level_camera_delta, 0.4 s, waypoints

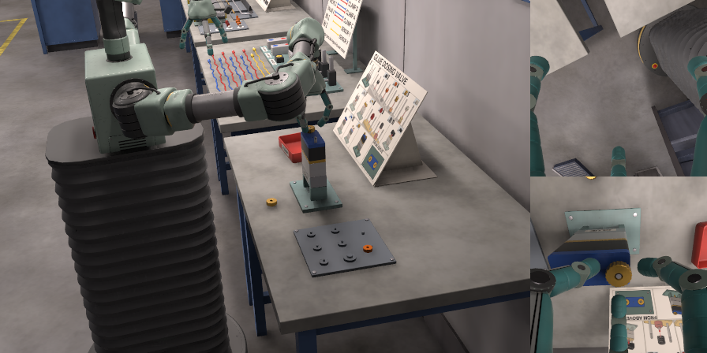R 70 657 1589, -1 100 0, 38 1 92, 45, tips 0 -30 147, 27 15 147, -26 15 146. L -233 540 2027, 0 100 0, 25 0 -97, 142, tips 0 82 147, 71 -41 147, -71 -41 147. Base. Camera 864, -3 45 89, 100 7 0

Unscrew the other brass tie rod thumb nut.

R500512500500501499501t500500500i499500499m500500500 L500500499500500500500 B500500500
